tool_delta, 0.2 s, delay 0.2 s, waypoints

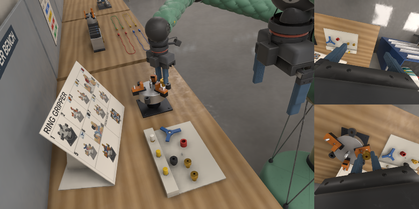R -30 517 841, 0 100 0, 73 0 -69, 24. L 216 311 419, 0 100 0, 24 0 -97, 110. Camera 686, -6 61 79, 99 10 0

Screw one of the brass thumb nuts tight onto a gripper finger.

R499500509500500500476 L500500500500500500500
